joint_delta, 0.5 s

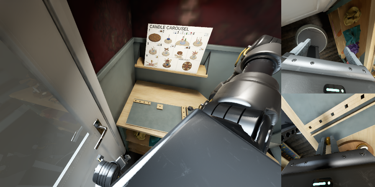R joints -30 103 -53 122 -7 -20 -104, 130 -553 73, 0 0 -100, 41 -91 0, 16. L joints -5 5 -55 122 0 -100 60, 252 -19 60, 13 -22 -97, 7 -97 23, 110. Torso joints 903. Base. Head -38 47. Camera 113 -50 749, 54 -42 -73, -62 -79 0

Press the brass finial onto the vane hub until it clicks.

R550681331582643585531484 L501500498500499499503500 B500500500
